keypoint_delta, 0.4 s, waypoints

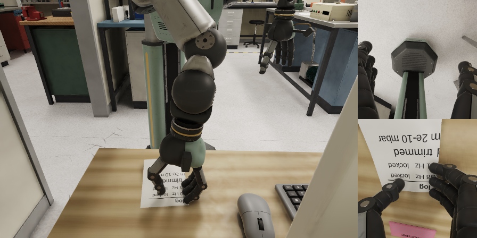R -11 383 368, -16 99 -1, 98 16 10, 37, tips 0 -29 145, 23 26 146, 0 26 146, -23 26 146. L 330 226 788, 0 100 0, -74 0 -68, 126, tips 0 76 145, 23 -74 147, 0 -74 147, -23 -74 147. Camera 1149, 0 49 87, 100 1 0

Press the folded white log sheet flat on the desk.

R495485505494501494516502495t500497500i500507501m500508501r500508501 L500501498500499500500499500
